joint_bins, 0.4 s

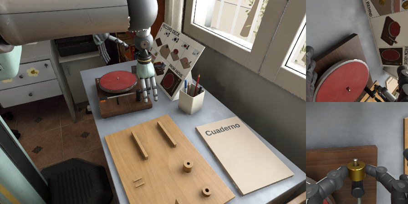R joints 92 10 -111 83 -70 4 -100, 541 -28 91, 0 0 -100, -12 -99 0, 21, tips 0 -21 144, 23 78 145, 0 18 146, -23 78 145. L joints 91 83 -110 128 -35 -15 -90, 499 278 163, 51 -35 -79, 65 -44 62, 126, tips 0 75 145, 23 -74 147, 0 -74 147, -23 -74 147. Torso joints 722. Base. Camera 259 -687 592, 34 70 -63, 90 -44 0

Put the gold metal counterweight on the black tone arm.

128 128 128 129 128 127 129 13 128 128 128 128 128 128 128 128 128 128 128 128 128 128 128 128 128 128 128 255 128 128 128 128 128 128 128 128 128 128 128 128 128 128 128 128
